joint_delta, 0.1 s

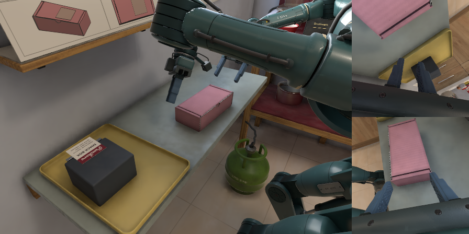R joints 86 54 -101 102 -52 46 -64, 455 -106 95, 0 75 -67, 100 1 1, 74. L joints 102 15 -115 82 93 -105 -70, 483 173 114, -9 59 -80, -72 52 46, 26. Torso joints 328. Base. Camera 68 621 475, 54 -61 -58, -76 -65 -2

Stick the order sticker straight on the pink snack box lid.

R527493489505477514535496 L498505467482458485409500
